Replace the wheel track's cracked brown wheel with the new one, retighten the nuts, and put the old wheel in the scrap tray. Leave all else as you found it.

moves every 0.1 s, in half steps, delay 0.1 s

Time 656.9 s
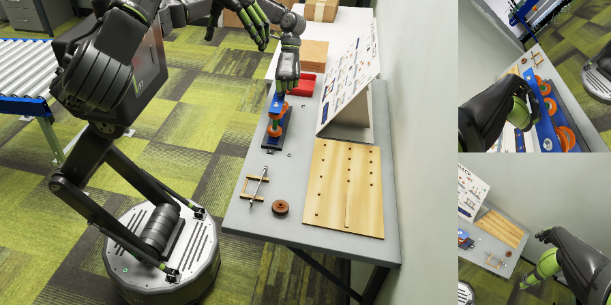C542 R500580428500600500596500473096t515488623i521606624m504606625r487607622l472604602e445571376 L537665507501600500532499595002t518466606i519443607m506455563r490457556l478458551e498610587

L492500497500620502500
L492500499502620500500e549496399
L492498499502618500500e541486399
L492498499504618501500e529486408
L494500501504618501500e520464416
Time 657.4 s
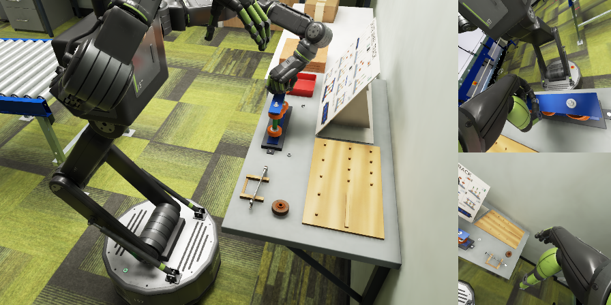C542 R500580428500600500596500473096t515488623i521606624m504606625r487607622l472604602e445570376 L536665506500600498599500516002t518466606i519443607m506455563r490457556l478458551e511611563

L494498501504620499500e512446427
L493498503504598499500t500496499i501504499e504450448
L495498503504550501500t500499500i500501500
Lt500502500i500498500
L498498502502502500500t499504501i499496500
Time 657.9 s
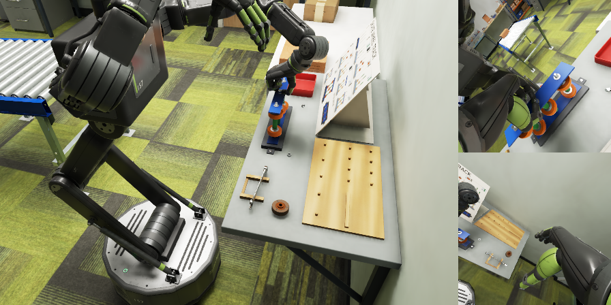C542 R500580428500600500596500473096t515488623i521606624m504606625r487607622l472604602e445570376 L535665506500600499582500443003t519466606i519442607m506455563r490457556l478458551e514601549

Lt499506500i499494500m500501502r500501502l500501501
Lt499506500i499494500m500501506r500501504l500502504
Lt500502500l501503504
Lt500499500m500500506r500501506l501501505
L498498500500478500500i500500501m500500506
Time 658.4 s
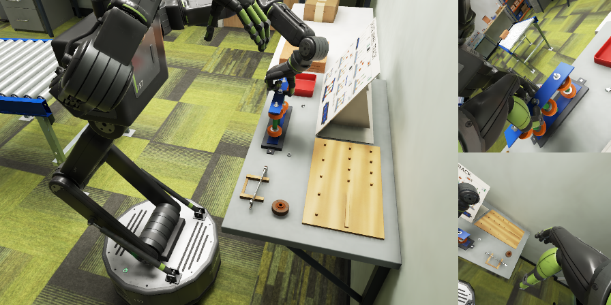C542 R500580428500600500596500473096t515488623i521606624m504606625r487607622l472604602e445570376 L535665506499600500582500442012t518473606i518435607m506456568r490459560l478461554e514601548

L498498500500434498500r500501505l500500502e499508520
L500498500500398498500r500500502l500500502
L502498500500384500500m500500501r500500502e488508559
L502500502500382500500m500500501l500500502
L502498502498382500500e471500589
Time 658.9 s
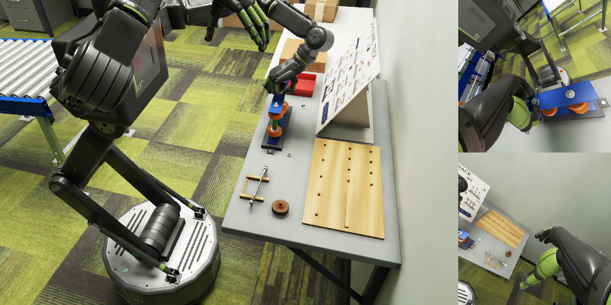C542 R500580428500600500596500473096t515488623i521606624m504606625r487607622l472604602e445570376 L536665506500600501599500515010t518471606i518435608m506456573r490460565l478461558e513603557

L502498502498384500500
L502498502498382500500i500499500e457494592
L502498500498384500500
L500498500500388498500e447486578
L500498502500398498500e452474559
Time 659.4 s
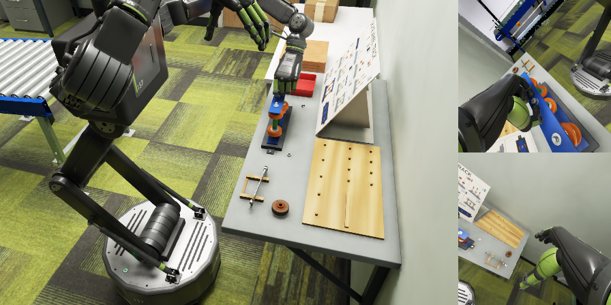C542 R500580428500600500596500473096t515488623i521606624m504606625r487607622l472604602e445570376 L537665507499600501534499594010t518471606i518435607m506456574r490460566l478461559e502602581

L498498500498416498500
L498498500498430500500i499500500
L498498500498436500500
L498498500498438500500e484484514
L496498499500438500500e490500511
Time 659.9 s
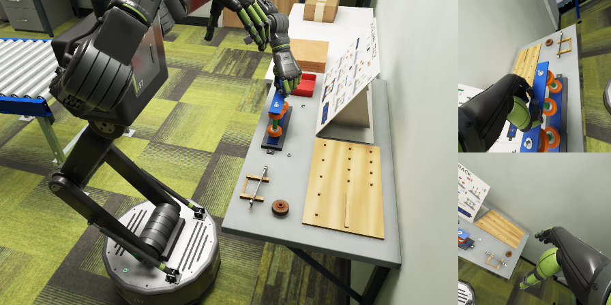C542 R500580428500600500596500473096t515488623i521606624m504606625r487607622l472604602e445570376 L537665507500600500463500593010t518471606i518435607m506456574r490460566l478461559e493595591

L496498501502438500500e496518510
L498498502502438500500i500500501e503530505
L500498502500430498500e511530496
L500498502500420498500
L498498502500412498500
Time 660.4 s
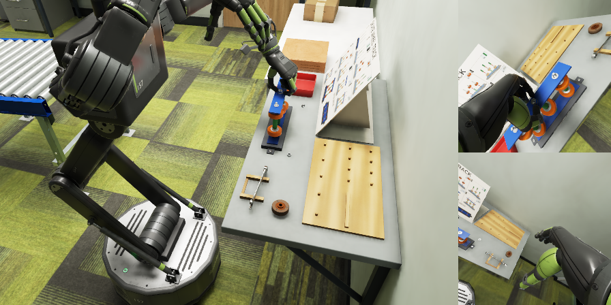C542 R500580428500600500596500473096t515488623i521606624m504606625r487607622l472604602e445570376 L537665508499600500416499555010t518471606i518435608m506456574r490460566l478461559e492600593

L496498501500400500500
L496500499502388500500e561484413
L496500499502384500500
L496498501502382500500
L494500501502382500500e544490394
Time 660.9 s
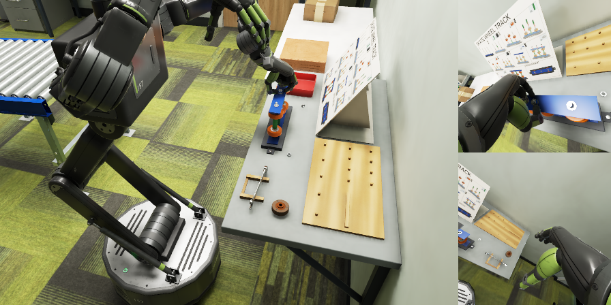C542 R500580428500600500596500473096t515488623i521606624m504606625r487607622l472604602e445571377 L536665508500600499408499461010t518471606i518435608m506456574r490460566l478461559e505598575

L492500499504382503500e532464394
L492498499504382503500e519452398
L492498499502390500500i499498500e508458416
L494498499502432500500e502476452
L498498500500476500500
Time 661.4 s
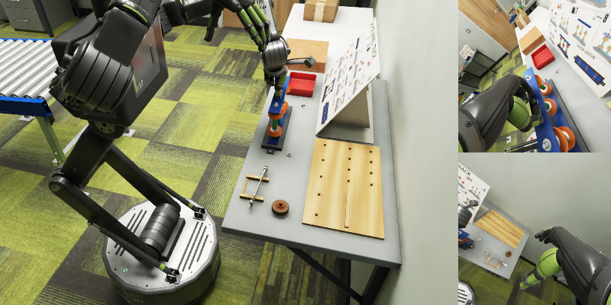C542 R500580428500600500596500473096t515488623i521606624m504606625r487607622l472604602e445570376 L535665507500600500486500401010t518471606i517435607m506456574r490460566l478461559e512591550

L500498502500496500500
Li500501500
L498498502t500495500i501505500
hold
L498498500500508500500i501505500
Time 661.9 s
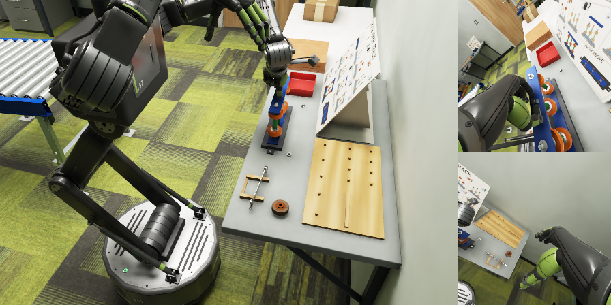C542 R500580428500600500596500473096t515488623i521606624m504606625r487607622l472604602e445570376 L535665508500600501491500400007t518469606i518437608m506456574r490460566l478461559e512590548

L498498502498548500500t500502500i500505500
L499498504498592500500i500501500
L501496504500612500500t500500499i500502499m500500499r500500499l501500499e480478562
L502498502500616500500t500495497i501504497m500500497r500500497l501500497
L502498500500616500500t500493497i501506497e467492590
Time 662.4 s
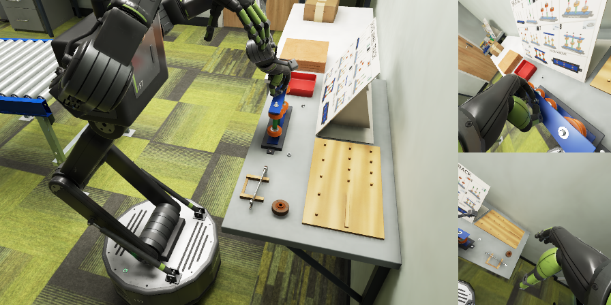C542 R500580428500600500596500473096t515488623i521606624m504606625r487607622l472604602e445570376 L536665508500600500430500428005t518468606i518441607m506456574r490460565l479461559e509587557

L502498500500616500500i501504498m500500497r500500497e460514605
L502498498498616500500t501494498i501506498m500500497r500500497l500500498
L502498498498614500500m500500497l500500498
L500496500498602500500t501494498i501506498m500500497r500500497l501499498
L500498498498588500500t500493498i501506498m500500497r500500497l501499498
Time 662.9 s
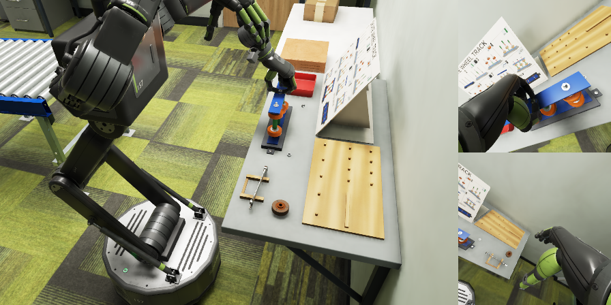C542 R500580429500600500596500473096t515488623i521606624m504606625r487607622l472604602e445570376 L536665508499600501404499527001t518466605i519442607m506456569r490460561l479461555e498590583

L498498498500580500500i501507497m500500497l500499498
L498498498500572500500t500493497m500500497r500499497l500500498e483498519
L498498498498564500500
L498498498498560500500m500499498l500499499e498528510
L499498496500562498500r499499499e507552507
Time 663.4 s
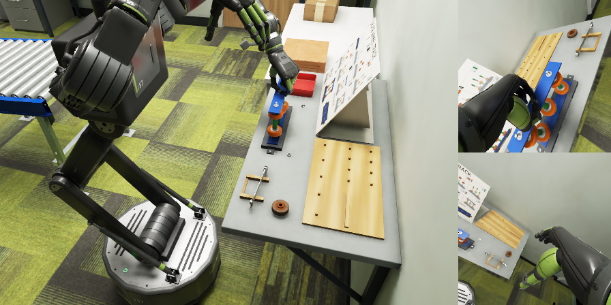C542 R500580428500600500596500473096t515488623i521606624m504606625r487607622l472604602e445570376 L537665507499600500442499582001t518466606i519443607m506456564r491459557l479460552e491592592

L499498496500568498500e512560502
L499496496500570500500e517560493
L499496496500574500500m500500499r500498499l500500499e526558480
L497498495500590500500
L495498495500604500500
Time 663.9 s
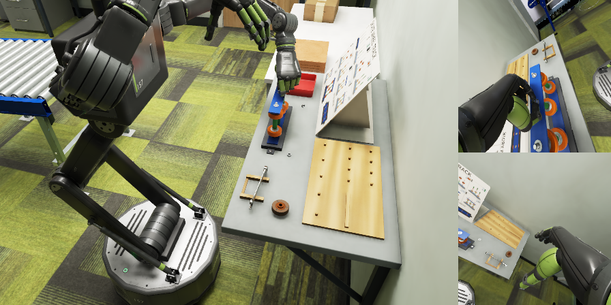C542 R500580429500600500596500473096t515488623i521606624m504606625r487607622l472604602e445570376 L537665507500600500504500600002t518466606i519443607m506455563r490457556l478458551e495607591

L495498495500614500500
L495498495502616500500
L492498497502618500500e553496401
L492498499502620500500e543486400
L492498499502620498500e536488403
